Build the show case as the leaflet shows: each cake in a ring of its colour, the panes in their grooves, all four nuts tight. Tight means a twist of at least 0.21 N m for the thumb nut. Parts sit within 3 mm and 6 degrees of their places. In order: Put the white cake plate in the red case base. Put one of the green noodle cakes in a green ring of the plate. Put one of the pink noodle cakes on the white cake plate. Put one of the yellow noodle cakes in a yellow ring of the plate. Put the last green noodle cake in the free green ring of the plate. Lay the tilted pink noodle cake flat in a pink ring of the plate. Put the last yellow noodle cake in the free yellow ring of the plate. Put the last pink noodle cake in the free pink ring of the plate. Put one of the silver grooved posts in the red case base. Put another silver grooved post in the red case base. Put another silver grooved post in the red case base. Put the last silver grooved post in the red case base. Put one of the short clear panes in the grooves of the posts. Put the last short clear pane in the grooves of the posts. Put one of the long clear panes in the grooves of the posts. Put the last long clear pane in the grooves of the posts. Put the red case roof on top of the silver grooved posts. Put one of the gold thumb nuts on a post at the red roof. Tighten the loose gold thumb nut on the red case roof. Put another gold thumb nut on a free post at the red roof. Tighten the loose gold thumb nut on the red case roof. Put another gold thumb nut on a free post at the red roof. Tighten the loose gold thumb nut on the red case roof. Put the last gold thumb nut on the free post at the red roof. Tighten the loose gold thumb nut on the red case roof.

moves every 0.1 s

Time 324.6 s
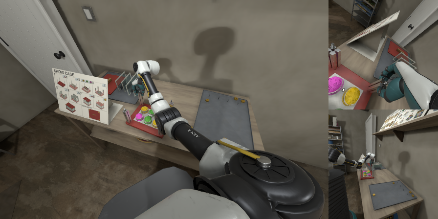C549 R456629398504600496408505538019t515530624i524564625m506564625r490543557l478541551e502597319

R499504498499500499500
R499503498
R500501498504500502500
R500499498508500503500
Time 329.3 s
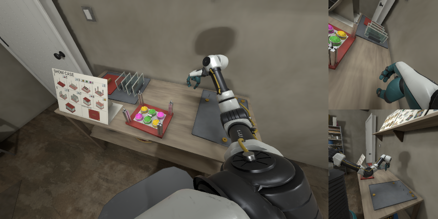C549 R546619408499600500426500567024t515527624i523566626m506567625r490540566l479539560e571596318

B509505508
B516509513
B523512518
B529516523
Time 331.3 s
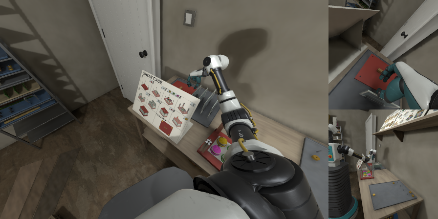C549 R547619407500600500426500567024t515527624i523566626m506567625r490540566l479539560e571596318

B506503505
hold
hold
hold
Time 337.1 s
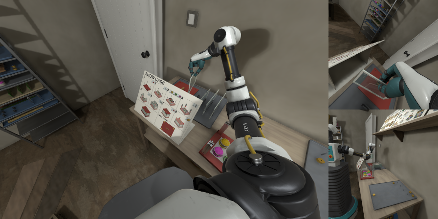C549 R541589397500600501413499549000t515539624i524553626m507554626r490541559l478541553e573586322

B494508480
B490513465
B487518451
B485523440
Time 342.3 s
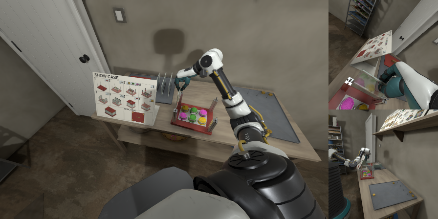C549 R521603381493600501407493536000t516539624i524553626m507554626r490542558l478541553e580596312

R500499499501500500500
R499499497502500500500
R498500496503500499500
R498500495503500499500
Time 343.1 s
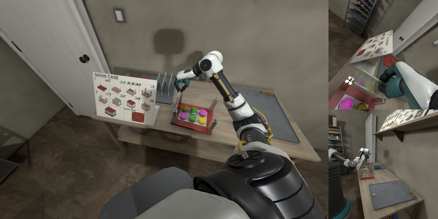C549 R521605380493600505407492535000t516539624i524553626m507554626r490542558l478541553e582595310

hold
hold
R500509499
R500522499
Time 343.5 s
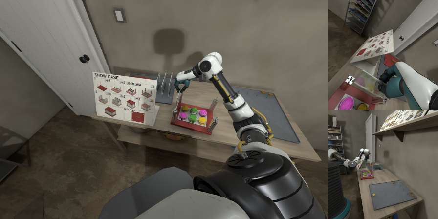C549 R521607380493600505407492535000t516539624i524553626m507554626r490542558l478541553e582596310

R499530498
R498531498501501500500i499497499m499496498
R499531499
R499530499
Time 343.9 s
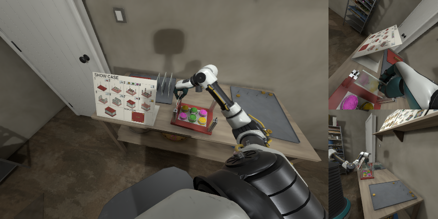C549 R521621380493600505407492536000t516539624i523553626m506554626r490542558l478541553e582601305

R499527499
R499523499
R499517499
R500512499
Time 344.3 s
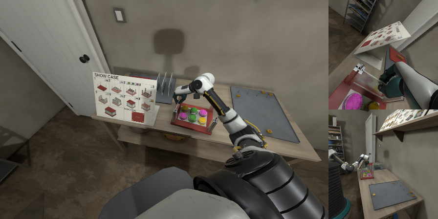C549 R521631380493600505407492536000t516539624i523553626m506554626r490542558l478541553e580606302

R500505499
hold
hold
R499500500t501505499i500497499m500498499
Rt500502500i500499500m500499500
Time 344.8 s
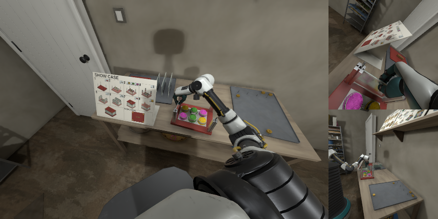C549 R521631380493600506407492536000t516539624i524553626m506554625r490542558l478541553e580607302

R499500499t500499500i500501500m500501500
Rt500497500i500503500m500503500
R500500499t500495500i500505500m500505500
Rt500492500i500510500m500508500r500498503l500500502
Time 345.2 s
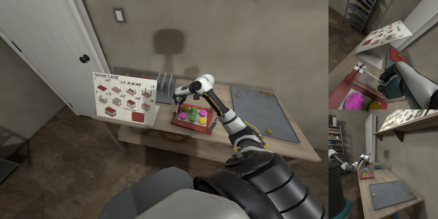C549 R521632380493600506407492536005t515536625i524555626m506557625r490542558l478541553e580607302

Rt500495500i500507500m500506500r500499505l500500503
Rl500500503
Rr500500504
Rl500500502
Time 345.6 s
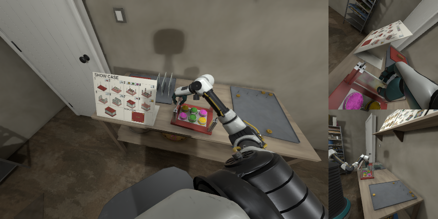C549 R521632380493600506407492536016t515531625i524562626m506563626r490541563l478541556e580607302

R499496499r500500502
R499484499r500500502
R500472502499500500500t500496500i500504500m500504500l501500501
R504465515498501499500
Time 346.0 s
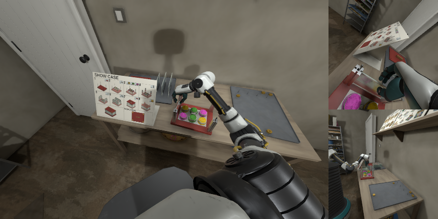C549 R521626380493600505407492536018t515530625i524563626m506563626r490541566l478541558e581605303

R509466530497503498500
R513471543497506498500l500499501
R515479548498508498500
R514490544499508497500
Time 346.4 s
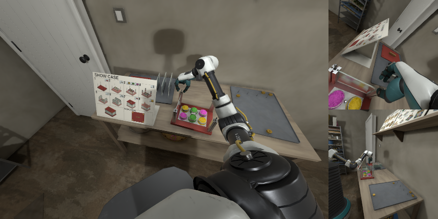C549 R526615396496600501410495543024t515527625i524566626m506567626r490541566l478540559e567600317

R512499537499507497500
R509508526499506497500
R506513516500504497500
R503510507500503498500
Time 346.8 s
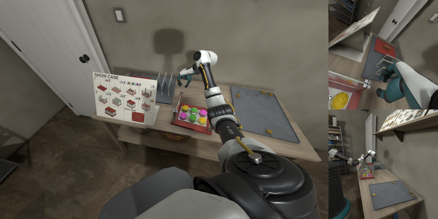C549 R531618408499600499414500550024t515527625i524566626m506567626r490541566l478540559e557596324

R501503501
Rl501499501
hold
hold
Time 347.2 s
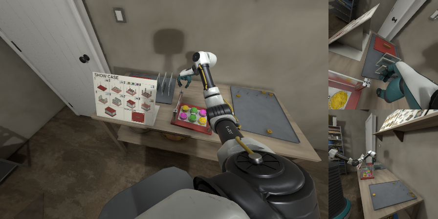C549 R531619409500600499414500551024t515527625i524566626m506567626r490541566l479539560e556596324

hold
R500499499
R500499500
hold
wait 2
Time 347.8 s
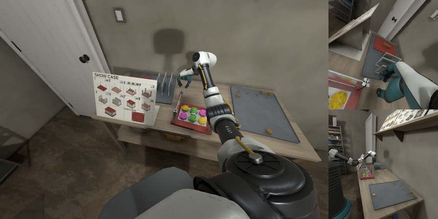C549 R531619409500600499414500552024t515527625i524566626m506567626r490541566l479539560e556596324

B503498504
B510492517
B521485533
B531479548
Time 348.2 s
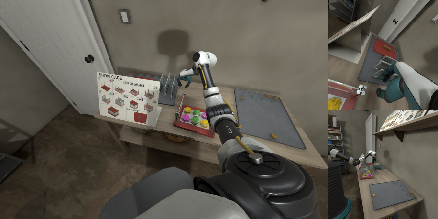C549 R531618411499600500414499551024t515527625i524566626m506567626r490541566l479539560e556596327

B538475558
B541473562
B539474559
B532478550
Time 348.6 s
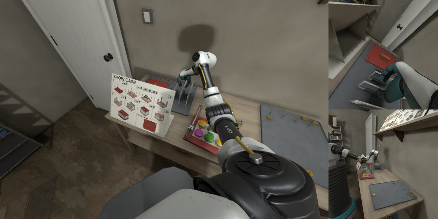C549 R531620409500600499414500552024t515527625i524566626m506567626r490541566l479539560e555596323

B523485536
B512492519
R500495494501500500500
hold
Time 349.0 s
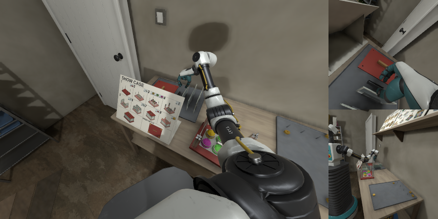C549 R531619408500600499414500551024t515527625i524566626m506567626r490541566l479539560e557597322

hold
hold
hold
hold
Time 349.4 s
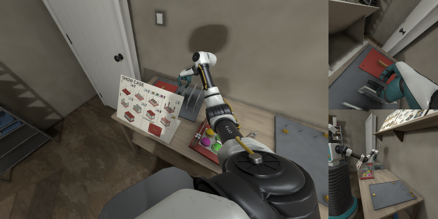C549 R531619410500600499414500551024t515527625i524566626m506567626r490541566l479539560e556596325

hold
hold
hold
hold
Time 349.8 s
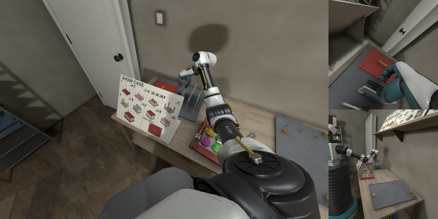C549 R531619409500600500414500551024t515527625i524566626m506567626r490541566l479539560e556596324

R505501505500499500500
R511504511500497500500
R514506515500497500500
R514506515501497499500
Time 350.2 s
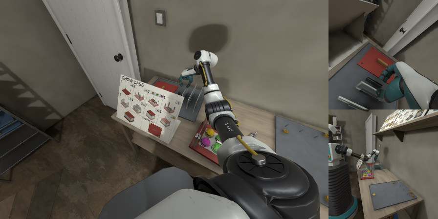C549 R535621414500600499413500549024t515527625i524566626m506567626r490541566l479539560e554592328

R510509510501497499500
R505511504501497499500
R501508499
R500502498
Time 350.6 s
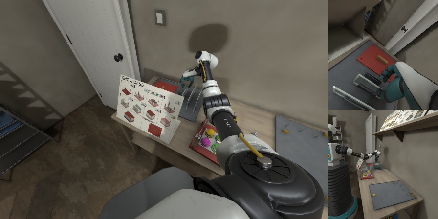C549 R538626417500600500411501545024t515527625i524566626m506567626r490541566l479539560e551587330

hold
hold
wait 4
R499497497
hold
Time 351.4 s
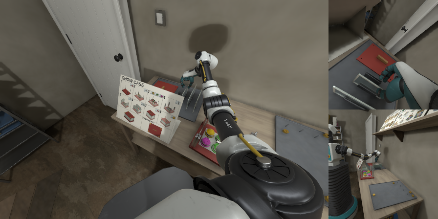C549 R538626417501600500411501546024t515527625i524566626m506567626r490541566l479539560e551588330

hold
hold
R500509498500500501500t500503499i500497499m500498499
R500519498t500507499i500496499m500497499r500500498l500501498
R500523498t500505500i500494500m500495500r500499500l500501500
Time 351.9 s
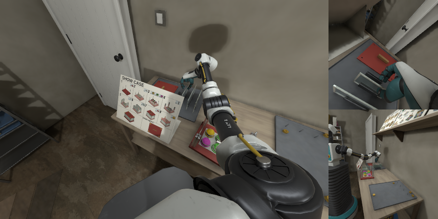C549 R538630417500600500411500546020t515530624i524564625m506565625r490541566l479539559e551588330

R500518498
R500510498t500502500m500496500r500500501l500500501
Rt500504499i500498499m500498499
Rt500499500i500499500m501500500
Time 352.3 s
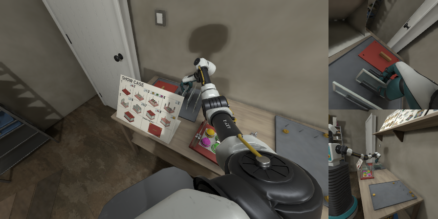C549 R538636417500600500411500546011t516534624i524560625m506560625r490540566l478540560e550589330

Rt500503499i500497499m500499499r500500499l501500499
Rt499502501i500496501m500497501r501500500l501500500
Ri500495500m500496500r500500501
Rt500503501i500495500m500496501r500500501
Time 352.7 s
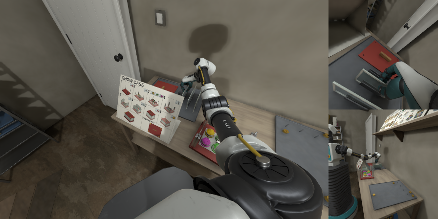C549 R538636417500600500411500546006t515536624i524556626m506558625r491540566l479539559e550589330

Rt500505500i500494500m500495500
Rt500506500m500495500
Rt500502499i499498499
Rt501506498i498496498m500499499r500500499l500500499
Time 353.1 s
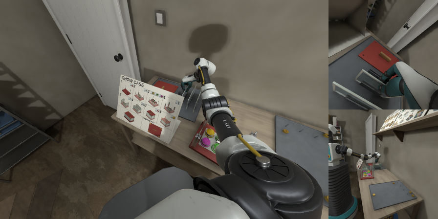C549 R538636417500600500411500546000t515538625i524552626m506553626r490540566l479540560e550589330

Rt501508497i499496498r500500497l500500497
Rt501509497i500498499
Ri500498499m500499499r500500497
Rr500500497l500500498
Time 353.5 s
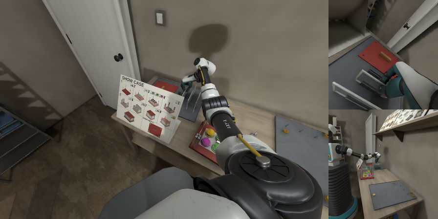C549 R538636417500600500411500546000t515538625i524551626m506553625r490540563l479540557e550589330

R500492497
R500480496r500500497l500500498
R500469497l500501498
R500465497
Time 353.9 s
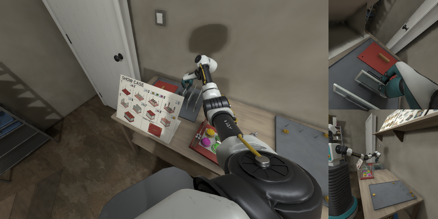C549 R538631416500600500411500546000t515538625i524551626m506553624r490540561l479540555e552589329

R497461496r500501499l500501498
R494455493500501500500
R490451490
R488450487500501500500i500501500m499497499r499501499
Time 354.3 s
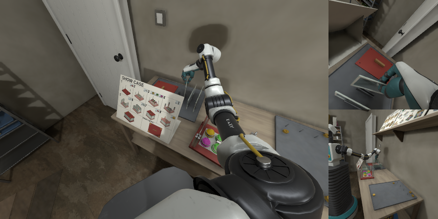C549 R536612415500600500412500547000t514538625i524550625m507554625r490541559l478541553e553587330

R486451485500501500500
R485453485500502501500
R486459488499503501500
R490469491499503500500
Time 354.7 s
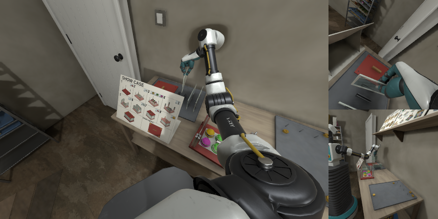C549 R531594410499600500413499549000t514538625i523550626m506554625r490541558l478541553e553585331

R494480494
hold
hold
hold
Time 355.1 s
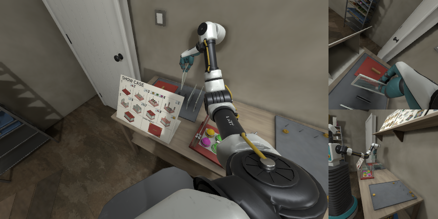C549 R530589409500600500414500550000t514538625i523550626m506554625r490541558l478541553e551583332

hold
B500500499
B496500492
B488501479
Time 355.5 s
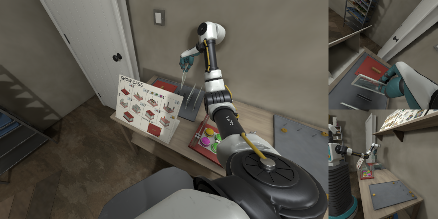C549 R530590408500600499414500550000t514538625i523550626m506554625r490541558l478541553e551583332

B479501465
B471502451
B465503440
Rt503508498m500497498 B460503432
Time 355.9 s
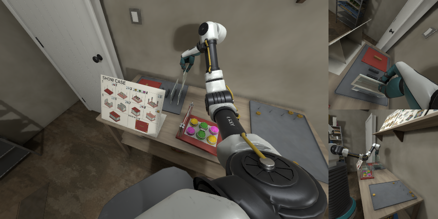C549 R530589408500600500414500550000t514538625i523550626m506554625r490541558l478541553e549583334

B457504427
R497498499 B457504426
B458504427
B462504433
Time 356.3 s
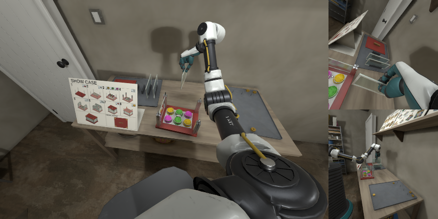C549 R529589409500600500414500550000t514538625i523550626m506554624r490541558l478541553e547583335

B467503442
B473502453
B481501467
B490501482
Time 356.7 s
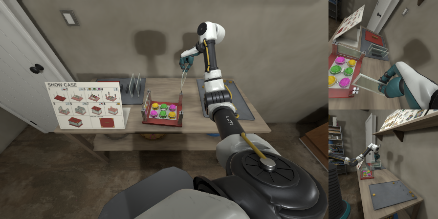C549 R529589409499600500414499550000t514538625i523550626m506554624r490541558l478541553e549583334

hold
hold
hold
hold
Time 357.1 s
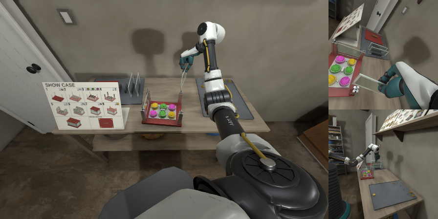C549 R529590409500600500414500550000t514538625i523550626m506554624r490541558l478541553e551583331

hold
hold
hold
hold
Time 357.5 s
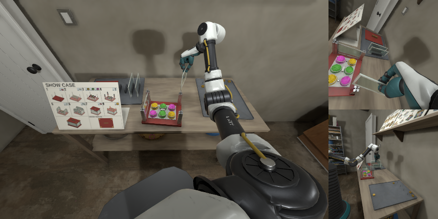C549 R529589409500600500414500550000t514538625i523550626m506554624r490541558l478541553e551583332

hold
hold
R498498485500495500500
R495499471501489500500
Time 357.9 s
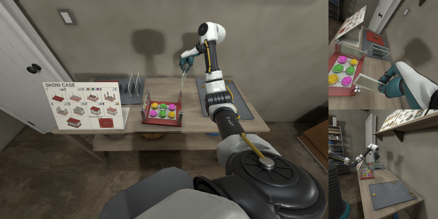C549 R529590405500600500411500546000t514538625i523550626m506554624r490541558l478541553e552584331

R493501458501485500500
R490502450500483501500
R489502445500482501500
R490503447500482500500
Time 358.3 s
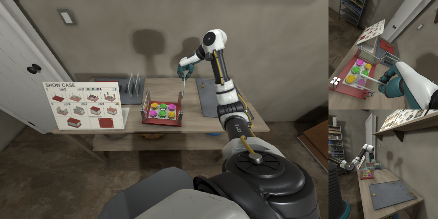C549 R525591386500600502403499524000t515538625i523550626m506554624r490541558l478541553e566591324

R492508459500485500500
R495511474499490501500
R497508488499495501500
hold
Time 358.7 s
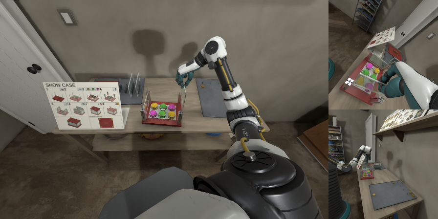C549 R523595377499600501401499512000t515538625i524550626m506554624r490541558l478541553e575592318

hold
hold
hold
R501502501497506500500
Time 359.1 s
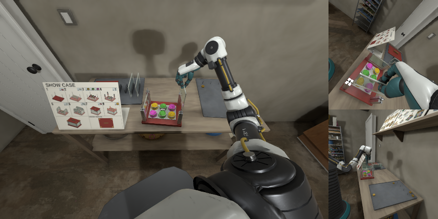C549 R523595377499600501401499512000t515538625i524551626m506554624r490541558l478541553e575592318

R501507503493512501500
R501512502494511501500
R500514501497506500500
R500509499
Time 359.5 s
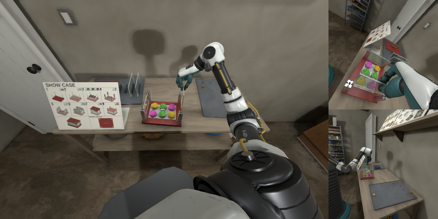C549 R524601378498600494403500525000t515538625i524551626m506554624r490541558l478541553e576594316

hold
hold
hold
R499498499
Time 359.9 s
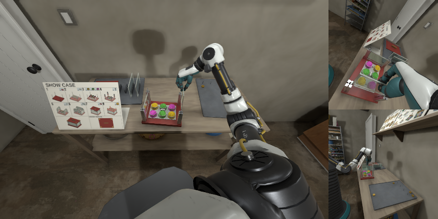C549 R524601378498600494403500525000t515538625i524551626m506554624r490541558l478541553e576594316

hold
hold
hold
R500499499
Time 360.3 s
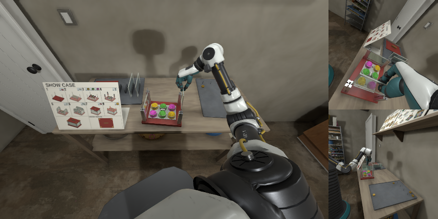C549 R524601378498600494403500525000t515538625i524551626m506554624r490541558l478541553e576594316

R500500499
R500502499499501500500
R499502499
R499502499500500500500
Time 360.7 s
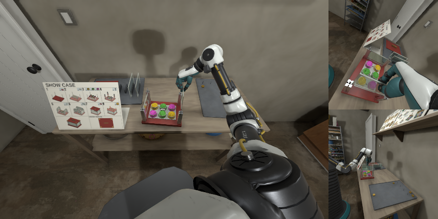C549 R524602378498600493403500526000t515538625i524551626m506554624r490541558l478541553e576595315

R500502499
R500501500
R500499501
R499498499501500500500
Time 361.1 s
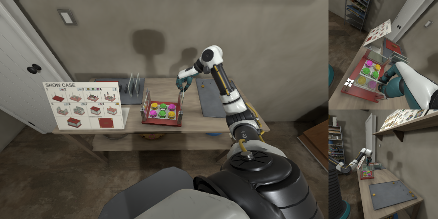C549 R524603379498600493403500525000t515538625i524551626m506554624r490541558l478541553e576595315

R499499497502500500500
R499501496503500500500
R500501496503500500500
R500500496
